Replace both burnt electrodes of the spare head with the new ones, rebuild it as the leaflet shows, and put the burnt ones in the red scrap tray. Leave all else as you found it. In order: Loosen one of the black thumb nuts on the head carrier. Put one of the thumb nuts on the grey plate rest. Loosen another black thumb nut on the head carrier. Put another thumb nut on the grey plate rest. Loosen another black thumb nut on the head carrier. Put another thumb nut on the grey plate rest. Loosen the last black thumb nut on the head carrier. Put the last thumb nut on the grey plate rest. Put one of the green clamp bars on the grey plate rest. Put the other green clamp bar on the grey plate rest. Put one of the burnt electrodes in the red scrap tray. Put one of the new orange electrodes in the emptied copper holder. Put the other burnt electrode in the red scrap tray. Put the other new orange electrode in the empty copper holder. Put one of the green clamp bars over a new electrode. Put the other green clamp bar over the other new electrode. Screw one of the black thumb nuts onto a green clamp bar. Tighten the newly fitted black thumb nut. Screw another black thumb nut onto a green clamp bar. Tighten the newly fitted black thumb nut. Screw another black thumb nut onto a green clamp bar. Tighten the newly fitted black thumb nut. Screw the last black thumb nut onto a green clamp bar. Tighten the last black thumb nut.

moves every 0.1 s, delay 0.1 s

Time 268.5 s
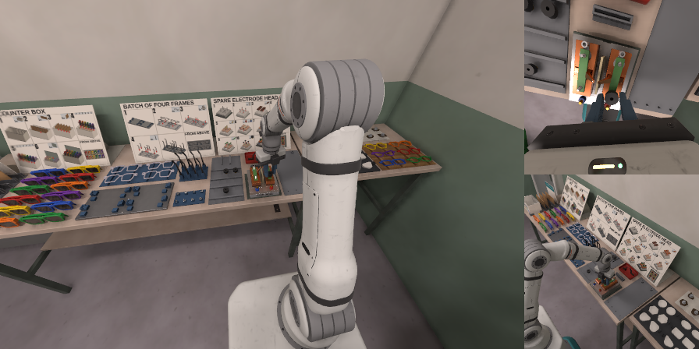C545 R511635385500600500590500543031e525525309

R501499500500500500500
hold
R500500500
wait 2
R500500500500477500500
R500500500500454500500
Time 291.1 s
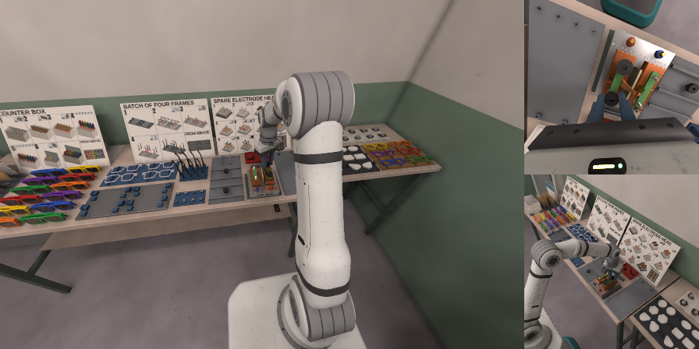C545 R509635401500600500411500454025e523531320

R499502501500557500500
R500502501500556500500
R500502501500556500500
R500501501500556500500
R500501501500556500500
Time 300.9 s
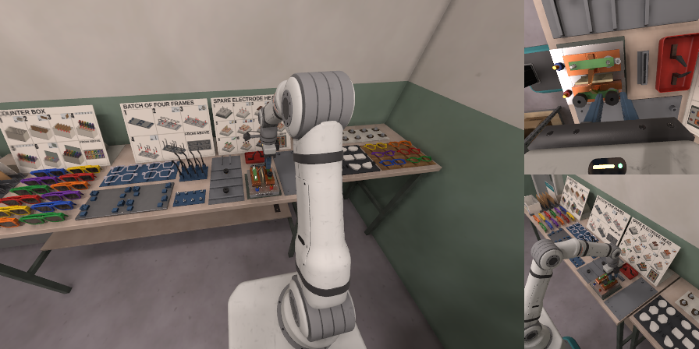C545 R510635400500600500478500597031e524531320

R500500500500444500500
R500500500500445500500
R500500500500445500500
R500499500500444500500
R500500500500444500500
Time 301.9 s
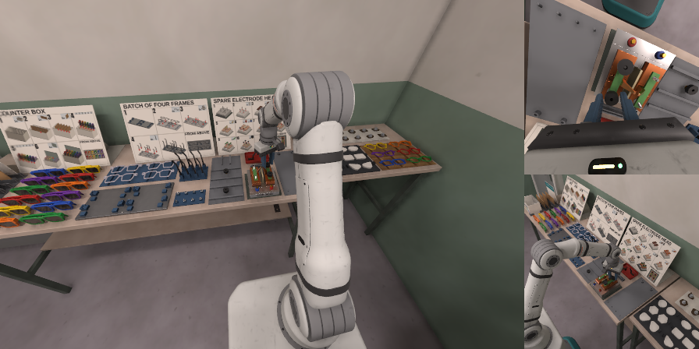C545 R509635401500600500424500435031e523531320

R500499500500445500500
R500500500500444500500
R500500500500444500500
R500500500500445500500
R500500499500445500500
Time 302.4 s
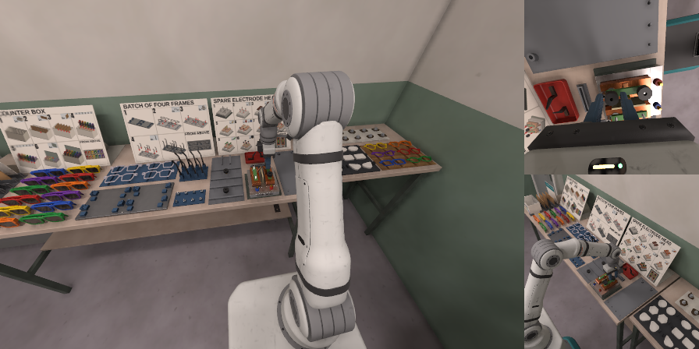C545 R508635401500600500517500401031e523531320

R500500499500444500500
R500499500500444500500
R500499500500445501500
R500500500500448501489
R500500500500467500500
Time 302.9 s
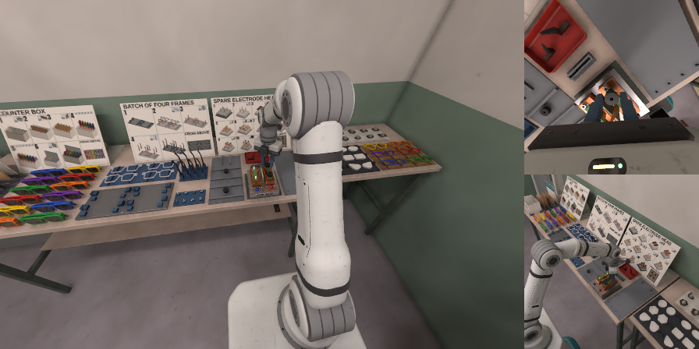C545 R508635400500600499589500454031e523531320

R500500500500488500500
hold
R500500500500504500500
R500500500500523500500
R500500500500544500500
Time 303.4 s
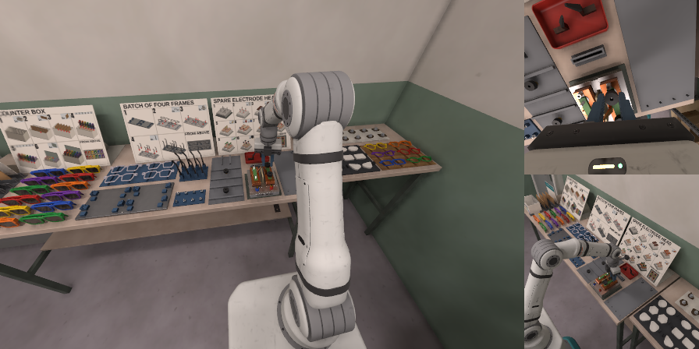C545 R509635400500600499600500490025e523531320

R500500500500554500500
R500500500500555499500
R500500500500555499500
R500500500500555500500
R500500500500556500500
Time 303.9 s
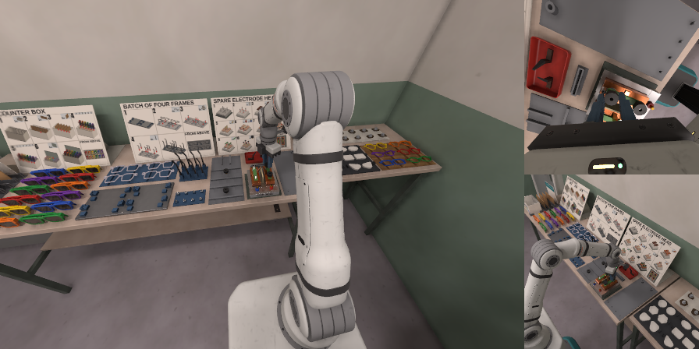C545 R508635401500600500552500415025e523531320

R500500500500556500500
R500500499500556500500
R500500499499556500500
R500500499499555500500
R500500499500555500500
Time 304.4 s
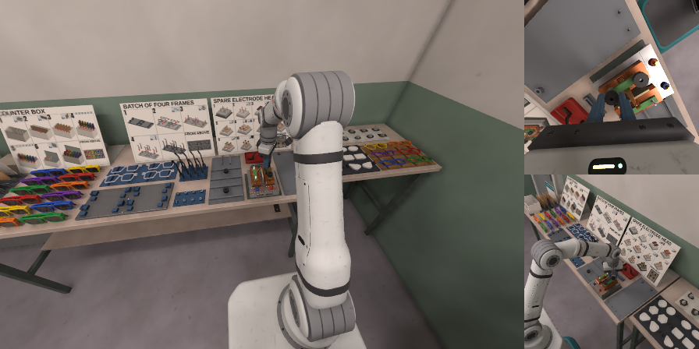C545 R509635401499600500454500411025e523531320

R500500499500556500500
R500500499499556500500
R500500499499555500500
R500500499500555500500
R500500499500556500500
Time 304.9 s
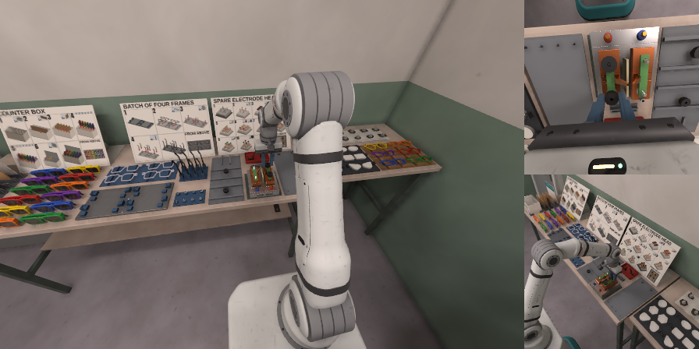C545 R509635401500600500400500493025e523531320

R500500499500556500500
R500500499499556500500
R500500499499556500500
R500500499500556500500
R499500499500555500500
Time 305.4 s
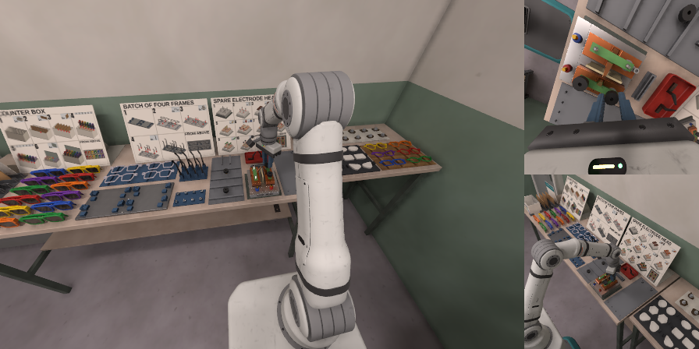C545 R510635401500600500443500582025e523531320

R499500499500555500500
R499500499500556500500
R499500500500556500500
R499500500500555500500
R499500500499555500500
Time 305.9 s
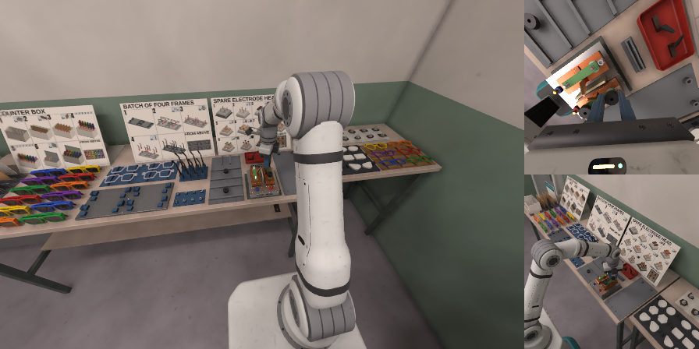C545 R509635400500600500541500591025e523531320

R499500500500552500515
R499500500500533500506
R499500500500512500500
R500500500500502500500
hold
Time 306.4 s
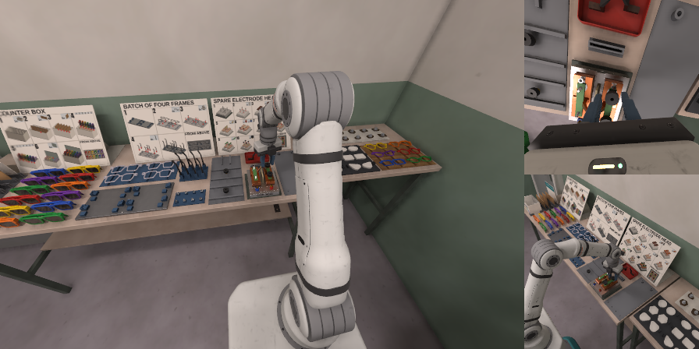C545 R509635400500600499590500543035e523531320

hold
hold
hold
hold
hold
R500500500500477500500
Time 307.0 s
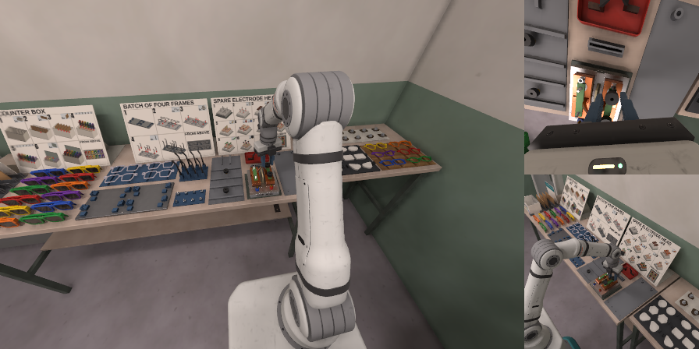C545 R509635400500600499590500543031e523531320

R500500500500454500500
R500500500500445500500
R500499500500445500500
R500499500500445500500
R500499500500444501500
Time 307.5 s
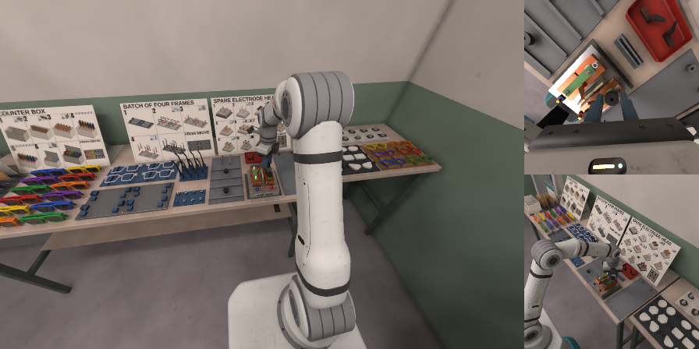C545 R509635400501600500538500592031e523531320

R500500500500444501500
R500500500500445500500
R500500499500445500500
R500500500500444500500
R501500500500444500500
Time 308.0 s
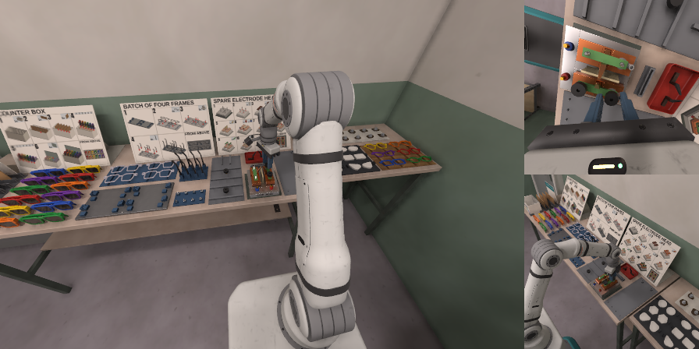C545 R509635401500600500449500586031e523531320

R500500500500444500500
R500499500500445500500
R500499500500445500500
R500500500500444500500
R500500499500444500500
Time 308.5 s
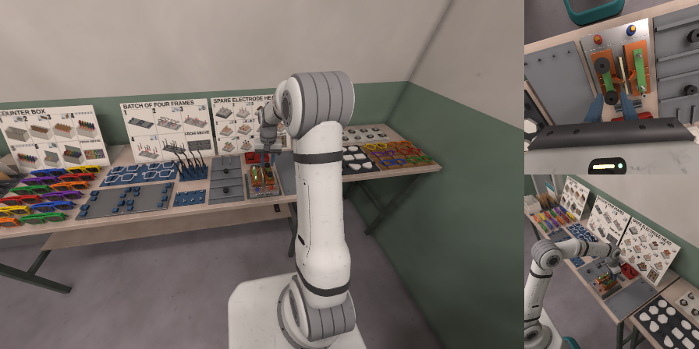C545 R509635401500600500400500491031e523531320

R500500499500445500500
R500499500500445500500
R500500500500444500500
R500500500500444500500
R500500500500445500500
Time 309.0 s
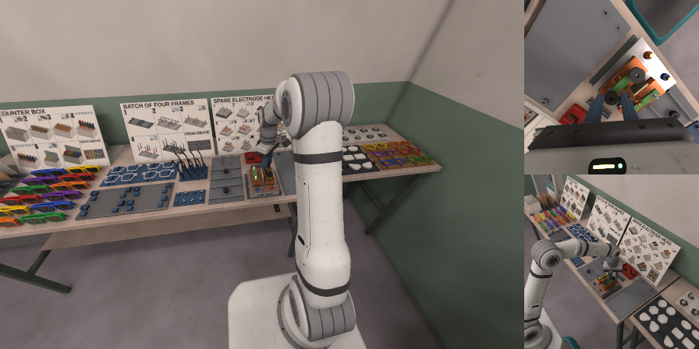C545 R509635401500600500448500415031e523531320

R500500500500445501500
R500500500500444501500
R501499500500444500500
R500499500501445500500
R500500500500445500500
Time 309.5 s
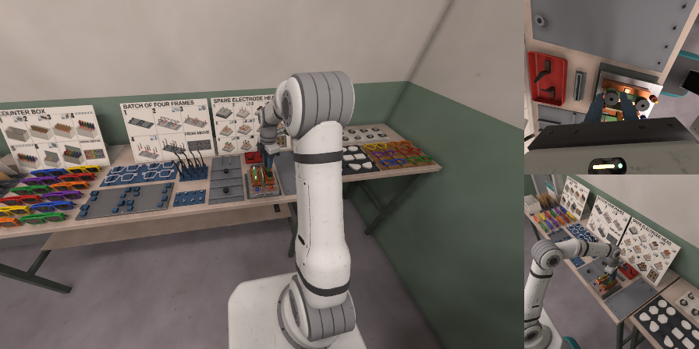C545 R508635400499600499555500417031e523531320

R500500499500444500500
R500500500500448500489
R500499500500467501500
hold
hold
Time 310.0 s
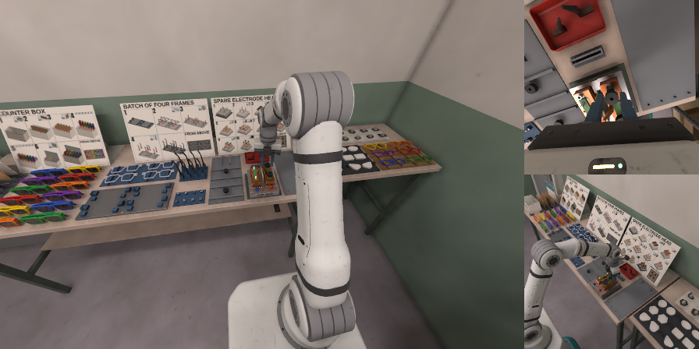C545 R509635400500600499599500488029e523531320

R500500500501504500500
R500500500500523500500
R500500500500544500500
R500500500500554500500
R500500500500555499500
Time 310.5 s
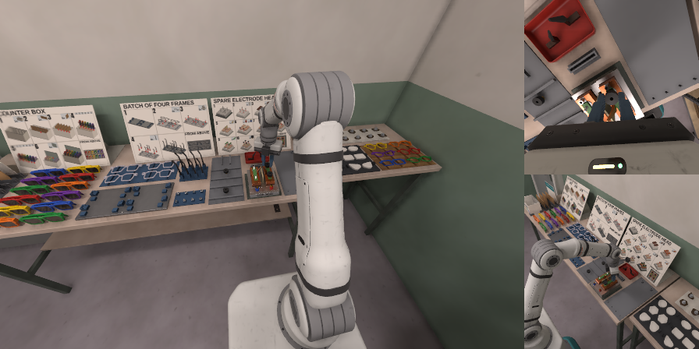C545 R508635400499600499595500470024e523531320

R500500500500555499500
R501500500500555500500
R501500500500556500500
R501500500499556500500
R501500500499556500500
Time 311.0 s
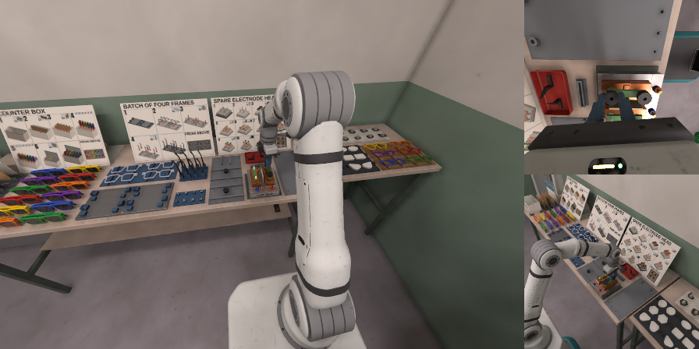C545 R508635401499600500514500401024e524531320

R501500499499555500500
R501500499499555499500
R501500499499556499500
R501500499499556500500
R500500499500556500500
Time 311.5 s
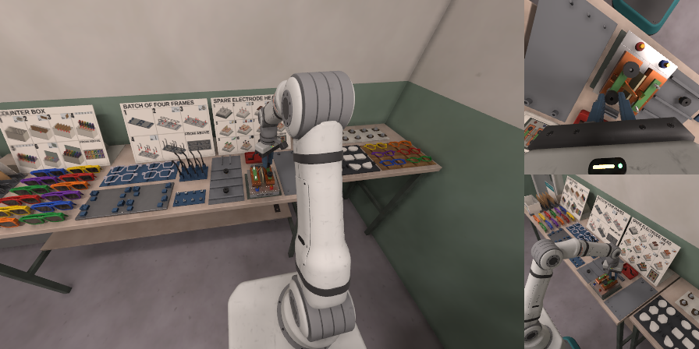C545 R509635401499600500429500429024e524531320

R500500499500556500500
R500500499499555500500
R500500499499555500500
R500500499500556500500
R500500499500556500500
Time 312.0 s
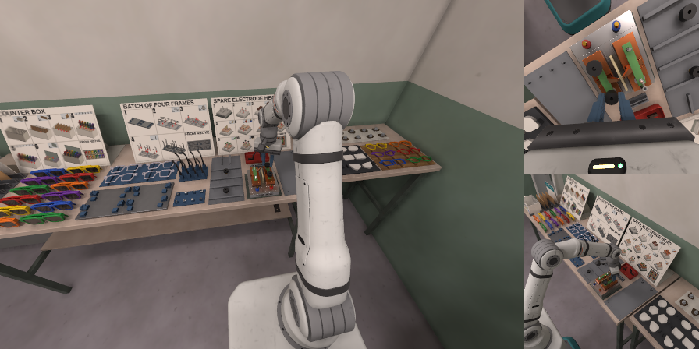C545 R510635401500600500406500534024e523531320

R499500499500555500500
R499500499500555500500
R499500499499556500500
R499500499499556500500
R499500500500556500500
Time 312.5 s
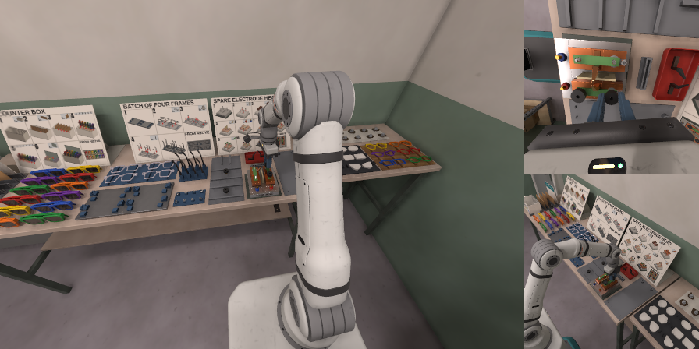C545 R510635400500600500470500596024e523531320

R499500500500556500500
R499500500500555500500
R499500500500555500500
R499500500500552500515
R499500500500533500507
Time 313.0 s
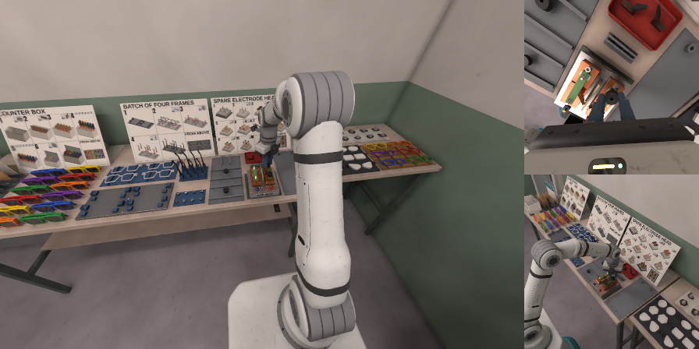C545 R509635400500600500567500575024e523531320

R499500500500512500500
R500500500
R501500500500500500500
hold
hold
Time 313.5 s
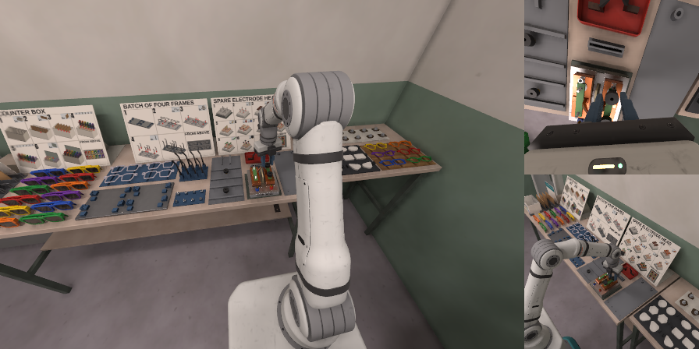C545 R509635400500600499590500543031e523531320

R500499500500478500500
R500499500500456500500
R500500500500448500500
R500500500500448500500
R500500500500447500500
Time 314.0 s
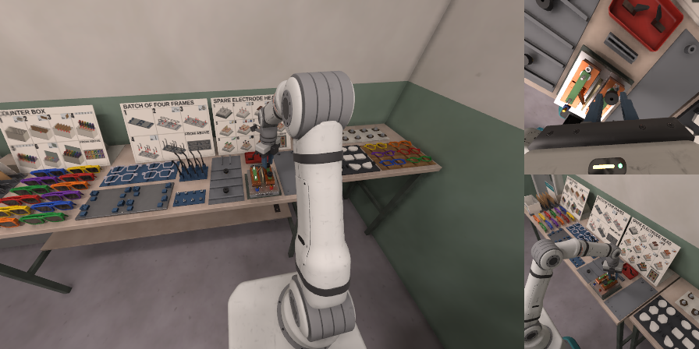C545 R509635400500600499558500581031e523531320

R500500500500447500500
R500500500500447500500
R500500499500447501500
R500500499500447501500
R500499500500447500500
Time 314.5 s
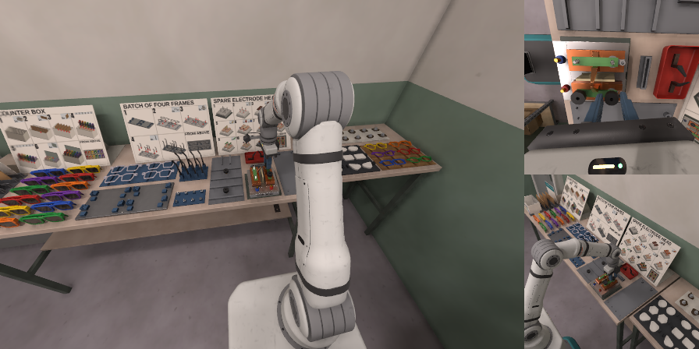C545 R510635400500600500465500594031e523531320

R500499500500447500500
R500500500500448500500
R501500500500448500500
R500500500500447500500
R500500500500447500500
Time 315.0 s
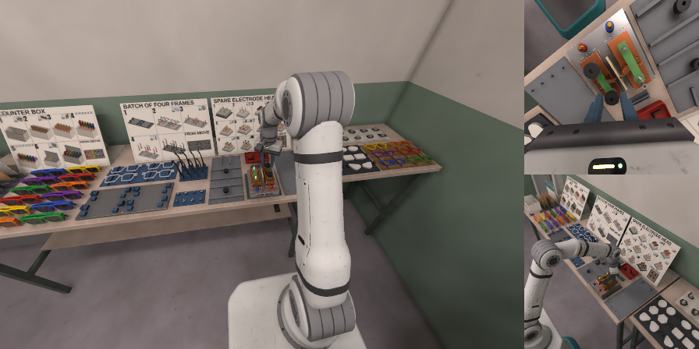C545 R509635401500600500403500524031e523531320

R500500500500447500500
R500500500500447500500
R500500500500447500500
R500500500500447500500
R500499500500447500500
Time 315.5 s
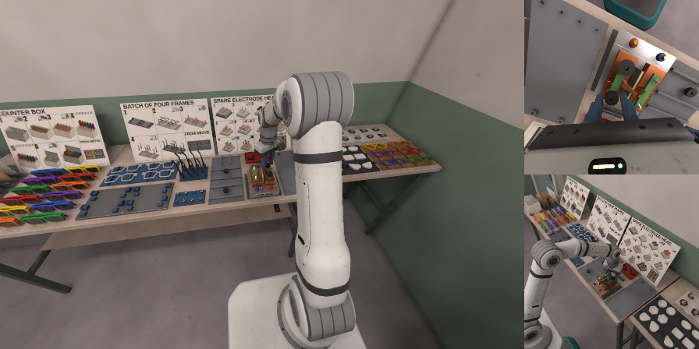C545 R509635401500600500426500432031e523531320

R500499499500448500500
R500500499500448501500
R500500500500447501500
R501500500500450500482
R500500500501469500500
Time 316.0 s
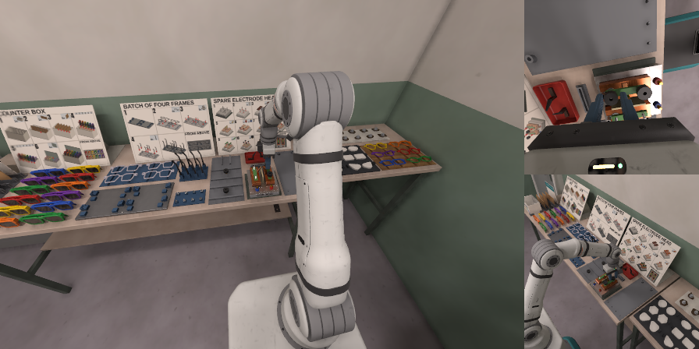C545 R508635401499600499505499400031e524531321

R500500500501489500500
hold
hold
hold
R500500499500504500500
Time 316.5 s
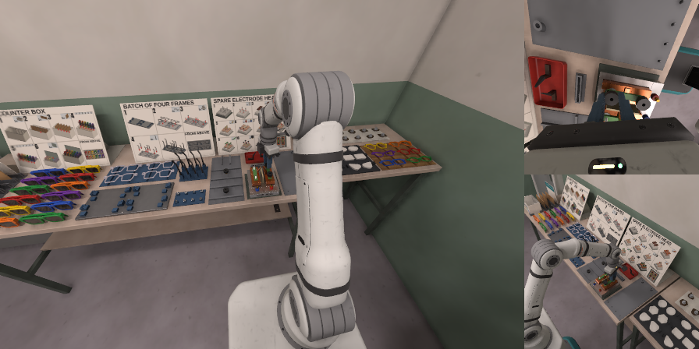C545 R508635401499600500541500409024e524531320

R500500499500523500500
R500500499499544500500
R500500499499555500500
R500500499500557500500
R500500499500556500500
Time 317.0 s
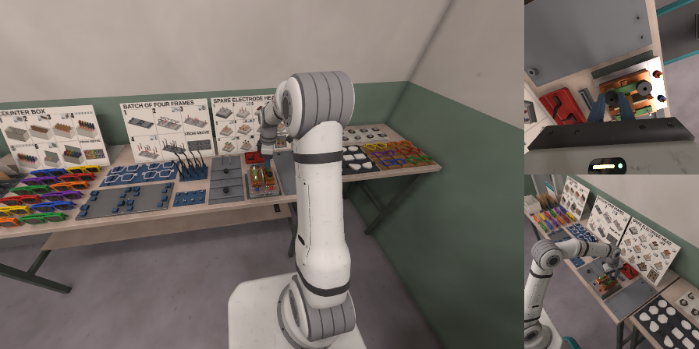C545 R509635401499600500489500401024e523531320

R500500499499556500500
R500500499499556500500
R500500499499557500500
R500499500500557500500
R500499500500557500500
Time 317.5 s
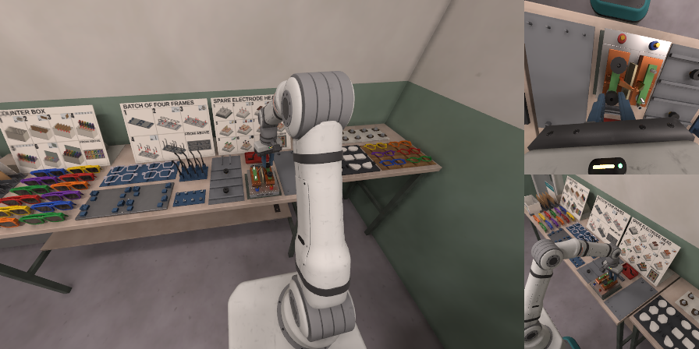C545 R509635401500600500405500470023e523531320

R500499500500556500500
R500499500500556500500
R500499499500557500500
R500499499500557500500
R501499499500557500500
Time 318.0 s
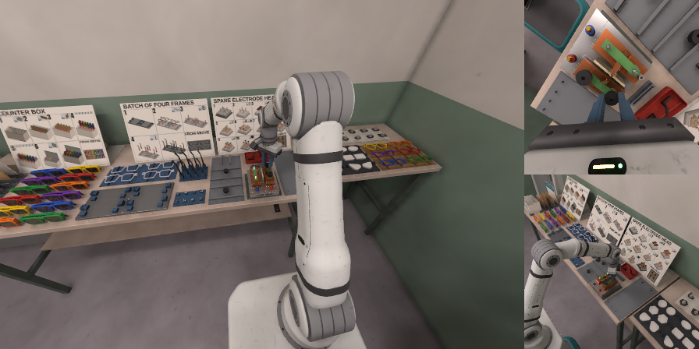C545 R510635401500600500426500567023e523531320

R501499499500557500500
R501499499500557500500
R501500500500556500500
R501500500499550500500
R500500499499541500500
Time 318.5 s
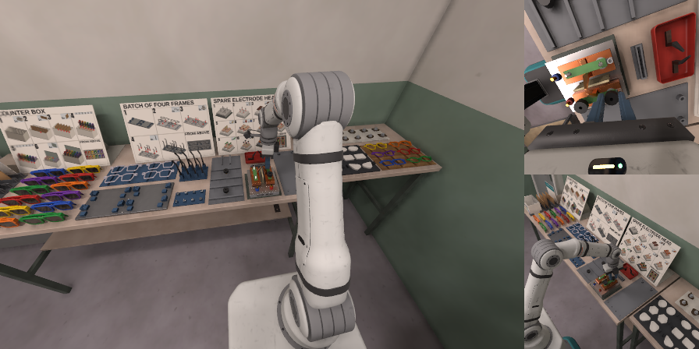C545 R510635400500600500516500599026e523531320

R500500500500525500500
hold
hold
hold
R500499500500500500515
R500499500500500500507
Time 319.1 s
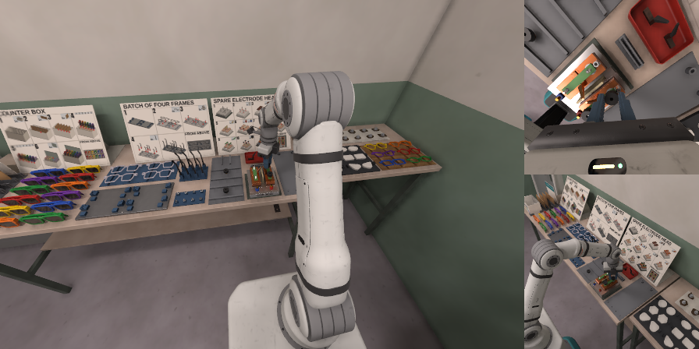C545 R509635400500600499544501590025e524531320

hold
hold
hold
hold
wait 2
R500493500
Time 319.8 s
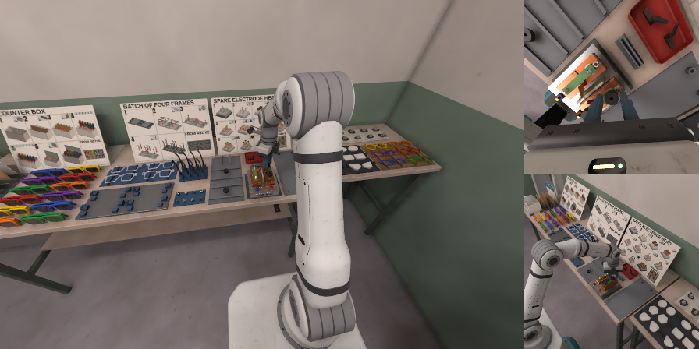C545 R509635400500600499544501590032e524531320

R499486499500498500507
R493481496500488500500
R484482492500475500500
R470486485500462500500
R458491478500454500500
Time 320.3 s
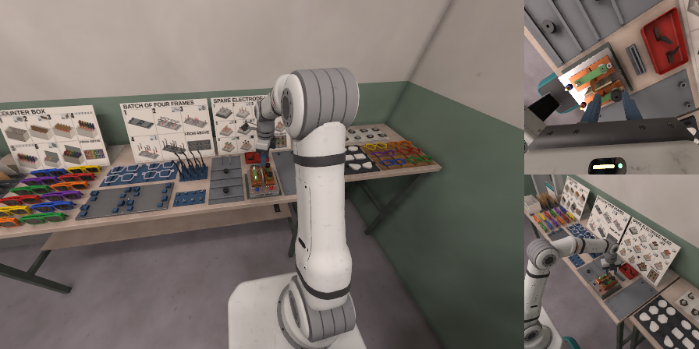C545 R506628398500600500527500596039e523529317

R451495474500451500500
R448499473500451500500
R448501473500450501500
R449504474500450501500
R455512477500448501500
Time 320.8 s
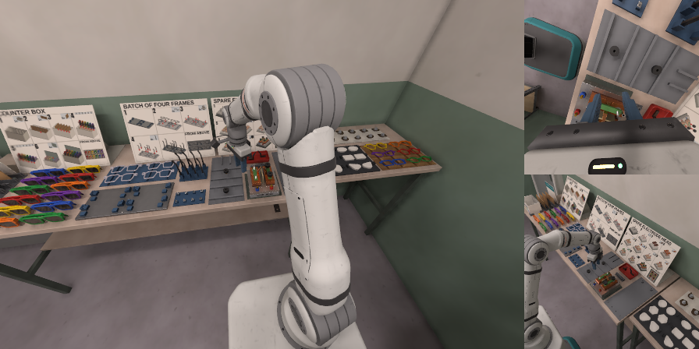C545 R478626385500600500435500576039e515527309

R463523481499447500500
R474532487499450500500
R483536492500456501500
R492530496500468501500
R497520498500481500500
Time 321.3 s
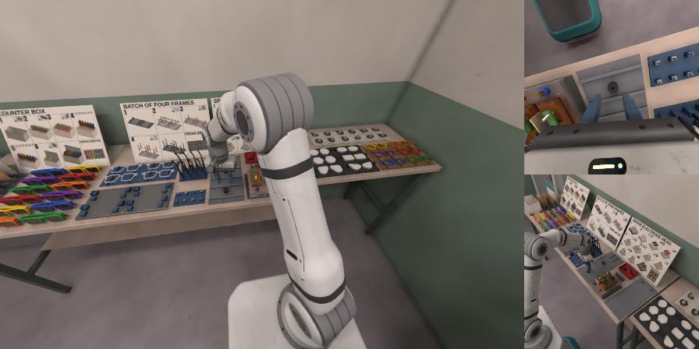C545 R463641378500600500400500497039e505530311

R499509500500491500500
R500503500
hold
hold
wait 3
R500506500
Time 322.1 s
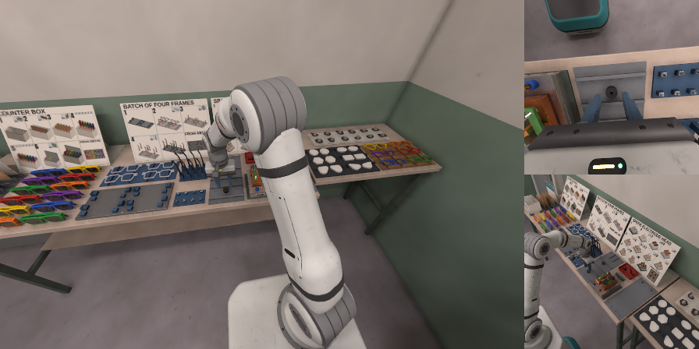C545 R462645378500600500401500485039e503532313

R500513501
R500519501
R500519500
R500512500
hold
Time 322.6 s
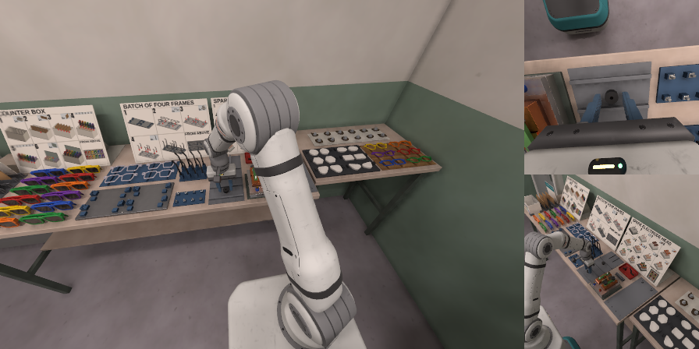C545 R462652378500600500401500485039e502534317

hold
R500499500500500500479
hold
hold
hold
hold
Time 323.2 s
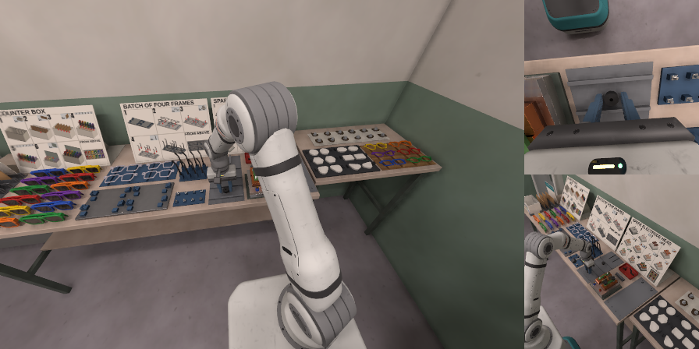C545 R462652378500600500401500485029e501534317

hold
hold
R500500499500500500493
R500500499500500500504
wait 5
R500492501
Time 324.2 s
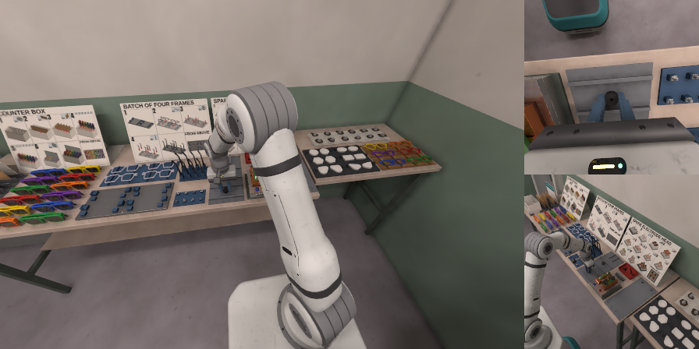C545 R462652378500600500401500485023e501534317

R500482501500497500500
R501476500500483500500
R502473500500467500500
R504470501500454500500
R507468501500446501500
